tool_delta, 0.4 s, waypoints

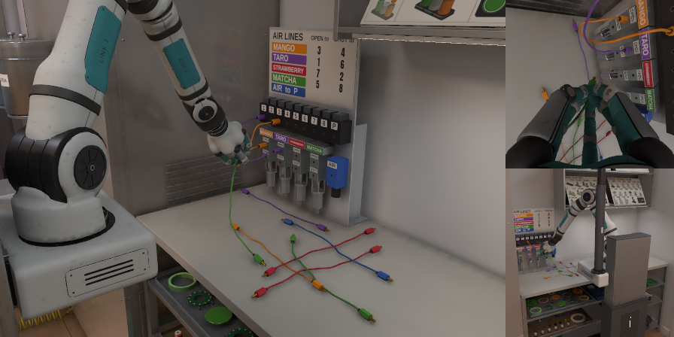R -35 380 1238, 37 71 60, 88 -6 -47, 4, tips 0 -11 148, 11 -3 148, 3 5 145, -7 11 148, -10 -3 148. Base. Camera 594, 0 32 95, 100 0 0

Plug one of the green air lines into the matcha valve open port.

R504574527479520541496t500503498i493502496m500498499r504492497l506502497 B500500500
